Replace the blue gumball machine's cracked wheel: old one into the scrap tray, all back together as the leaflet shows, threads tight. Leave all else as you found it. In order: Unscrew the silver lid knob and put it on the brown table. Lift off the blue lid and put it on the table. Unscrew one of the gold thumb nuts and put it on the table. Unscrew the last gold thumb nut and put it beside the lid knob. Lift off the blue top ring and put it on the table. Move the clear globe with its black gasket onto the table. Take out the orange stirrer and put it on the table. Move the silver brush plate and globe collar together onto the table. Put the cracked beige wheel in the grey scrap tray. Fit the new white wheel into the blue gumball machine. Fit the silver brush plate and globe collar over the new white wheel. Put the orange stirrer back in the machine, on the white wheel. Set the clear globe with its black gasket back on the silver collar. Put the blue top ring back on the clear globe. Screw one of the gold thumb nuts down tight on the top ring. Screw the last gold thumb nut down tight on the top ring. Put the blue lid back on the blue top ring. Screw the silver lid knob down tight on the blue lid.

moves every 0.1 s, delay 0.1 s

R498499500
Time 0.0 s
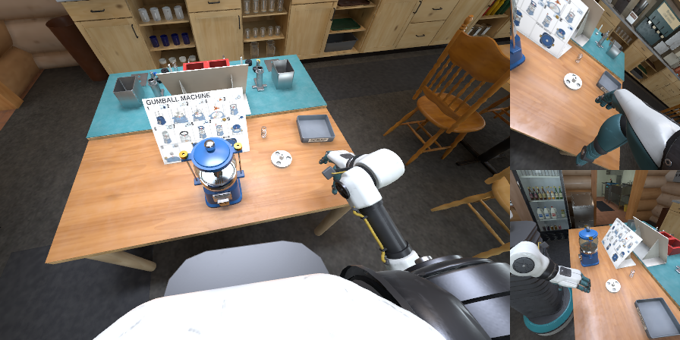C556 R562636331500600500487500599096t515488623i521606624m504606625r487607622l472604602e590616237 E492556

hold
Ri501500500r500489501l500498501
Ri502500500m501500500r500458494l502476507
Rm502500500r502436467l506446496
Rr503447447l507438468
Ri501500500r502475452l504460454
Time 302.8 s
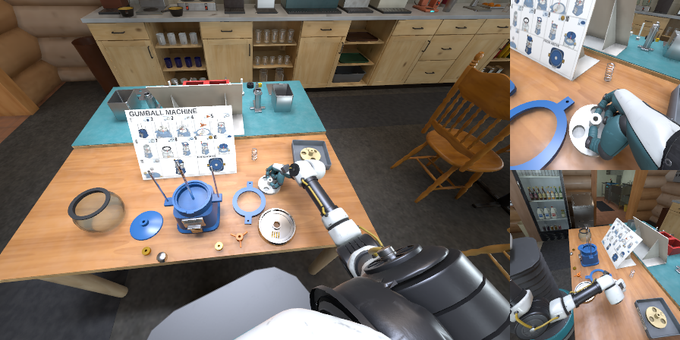C550 R519670371453587482464501593007t517530606i519561608m507544568r491540561l479540555e567621279 E475548

R500472499t501506497i501490495m500500497r500501497l500501498
R499462500500503500500t501505497i501491495m500500497l500501498
R498452502500508500500t500504497l500501498
R498445503500512500500t500503498i500492496m500501498r499501498l500501498
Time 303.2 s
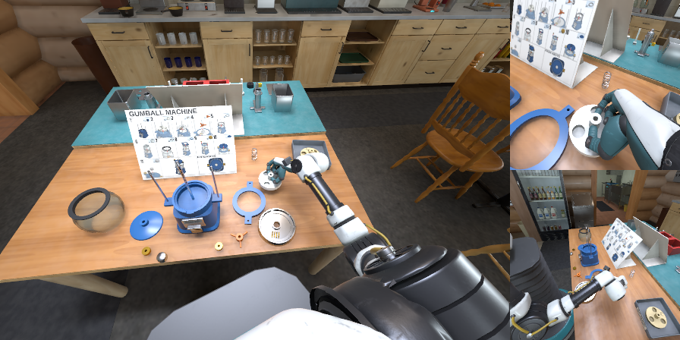C550 R519659372453587483467500594007t518530607i519561609m507544564r491541558l479541553e571620279 E475548

R499440504500514500500
R499439504500515500500t500502498i500493496r499501499
R498437505500515500500r500502499
R497439505500515500500
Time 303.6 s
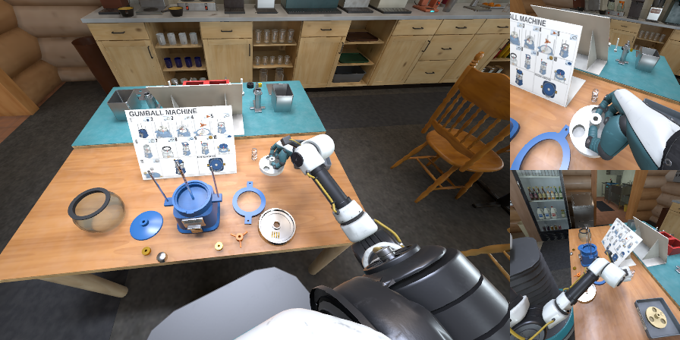C550 R519637374451587492486500599008t518530607i518561608m507545563r490541556l478542551e576617280 E475548

R498439505500515500500t500501498i501494497
R499440505500515500500t500502498i501493497
R499439506500514500500i501492496
R498438507500514500500t500504498
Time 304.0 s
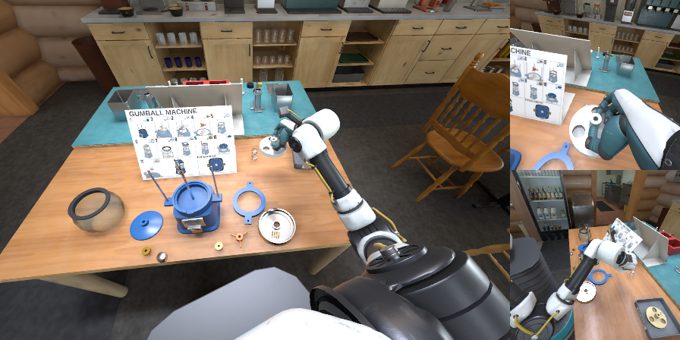C550 R519614377450587503506500600008t518530607i518561608m507545563r490543556l478542551e574615287 E475548

R496438508500515500500i502491495
R496439507500515500500
R497441507500514500500i501492496
R499450505500512499500
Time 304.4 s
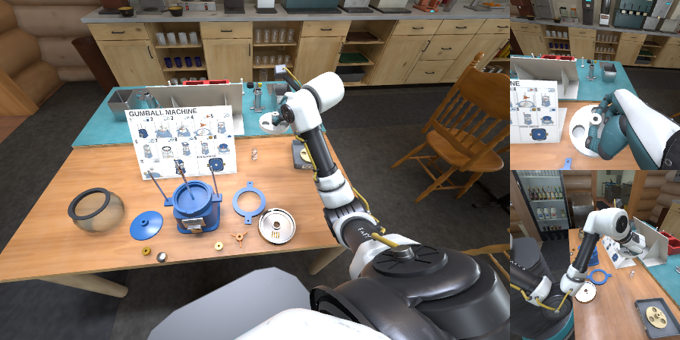C550 R518591380451586513526500597008t518530607i518561608m507545563r490543556l478542551e560611300 E475548

R499461503500509499500t500503497
R499476501500506499500
R499488500t500502498i502493496
hold
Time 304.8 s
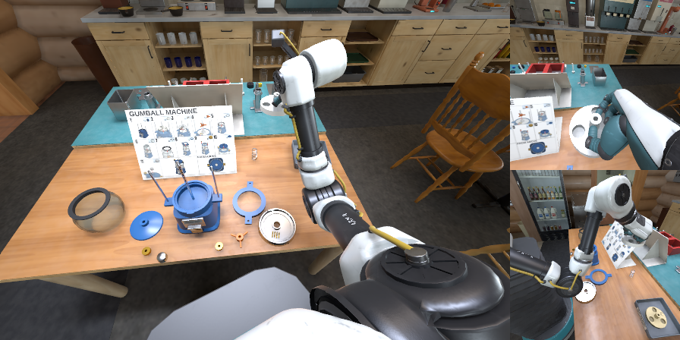C550 R518578382453587518537500593008t518530607i518561608m507545563r490543556l478542551e546605310 E475548

hold
hold
B500502499
Rt500503498i501492496 B500508498
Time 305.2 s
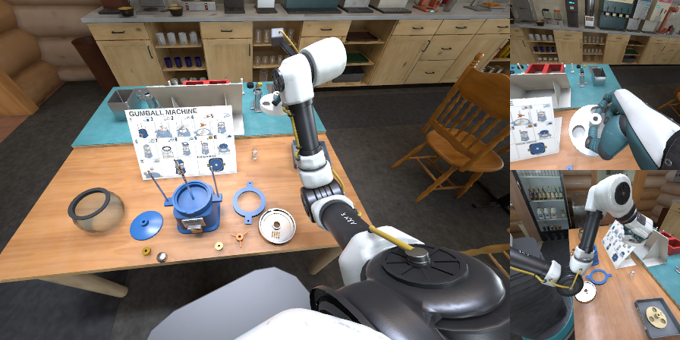C550 R518578382454587518537500593008t518530607i519561608m507545563r490543556l478542551e545605310 E475548

B499516495
R497496497500500500500 B499525492
B499534489
B499542487
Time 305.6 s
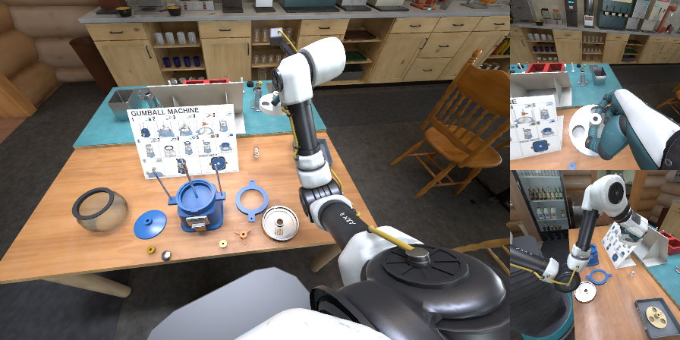C550 R517578381453587518537500593008t518530607i519561608m507545563r490543556l478542551e544605310 E475548

B499549484
B499556482
B499561481
Rt500502498i501493496 B499566479
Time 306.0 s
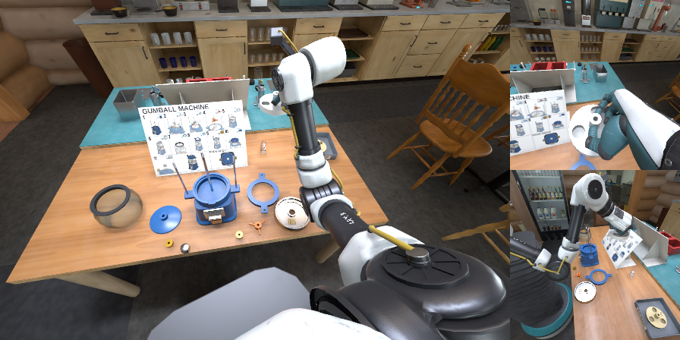C550 R518577382453587518537500593008t518530607i519561608m507545563r490543556l478542551e546604312 E475548

B499569478
B499572477
B499574477
R498498499t500503498i501492496 B499573477
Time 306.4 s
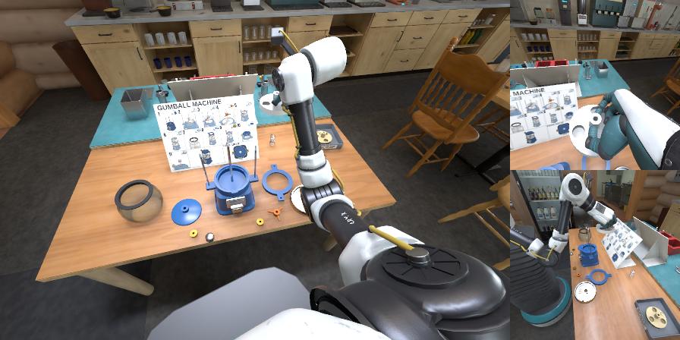C550 R518578382453587518537501593008t518530607i519561608m507545563r490543556l478542551e547604312 E475548

B499572477
B499569478
B499566479
B499563480
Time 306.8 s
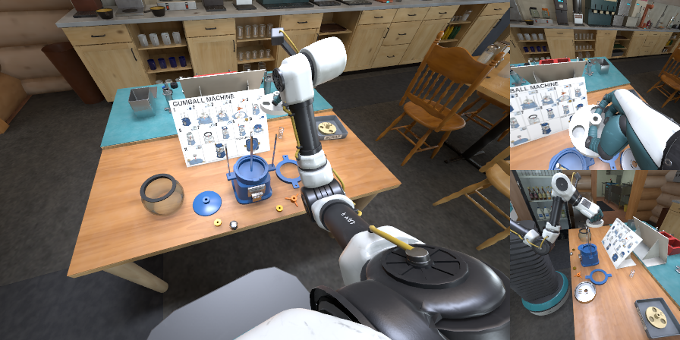C550 R518578382453587518537500593008t518530607i519561608m507545563r490543556l478542551e548604312 E475548

B499558481
B499551484
B499545486
Rt500502498i501493496 B499537488
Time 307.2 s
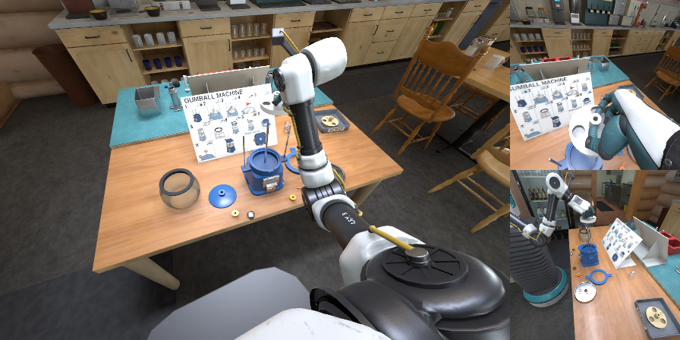C550 R519578383453587518537500593008t518530607i519561608m507545563r490543556l478542551e548604312 E475548

B499528491
B500519494
B500511497
Ri501492496
